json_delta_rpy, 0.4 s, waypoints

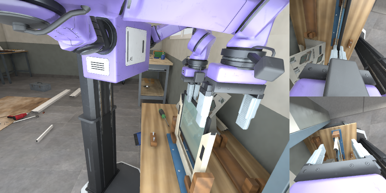R 486 -280 340, 0 0 -100, -91 -41 0, 85. L 401 -44 291, 1 0 -100, -91 -41 -1, 8. Base. Camera 429 -604 496, -35 86 -37, 92 40 5

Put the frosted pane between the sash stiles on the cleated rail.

{"right": {"position": {"x": -0.3, "y": 0.0, "z": 0.1}}, "left": {"position": {"x": 0.7, "y": -0.4, "z": -44.6}, "rotation": {"roll": -0.2, "pitch": 0.0, "yaw": 0.0}, "grip": 0.00}}
